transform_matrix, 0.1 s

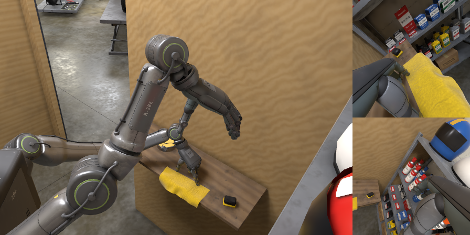R 709 15 630, 0 0 -100, 100 0 0, 114, tips 18 -13 147, 25 124 148, 5 125 149, -15 125 145, -33 123 122. L 761 394 16, -1 0 -100, -69 72 1, 80, tips 19 10 147, 19 -124 148, 8 -52 88, -11 -48 78, -25 -46 70. Camera 550 -547 1081, 11 80 -59, 99 -10 6
right matrix: 0.000 1.000 -0.001 0.709 1.000 0.000 -0.002 0.015 -0.002 -0.001 -1.000 0.630; gripper: 0.114; thumb: 0.018 -0.013 0.147; index: 0.025 0.124 0.148; middle: 0.005 0.125 0.149; ring: -0.015 0.125 0.145; little: -0.033 0.123 0.122
left matrix: -0.722 -0.692 -0.010 0.761 -0.692 0.722 0.000 0.394 0.007 0.007 -1.000 0.016; gripper: 0.080; thumb: 0.019 0.010 0.147; index: 0.019 -0.124 0.148; middle: 0.008 -0.052 0.088; ring: -0.011 -0.048 0.078; little: -0.025 -0.046 0.070

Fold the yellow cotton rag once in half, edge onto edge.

right matrix: 0.000 1.000 -0.002 0.710 1.000 0.000 -0.003 0.015 -0.003 -0.002 -1.000 0.630
left matrix: -0.718 -0.696 -0.012 0.792 -0.696 0.718 0.013 0.425 0.000 0.017 -1.000 0.012; thumb: 0.018 0.010 0.147; index: 0.018 -0.124 0.148; ring: -0.011 -0.048 0.079; little: -0.025 -0.046 0.071
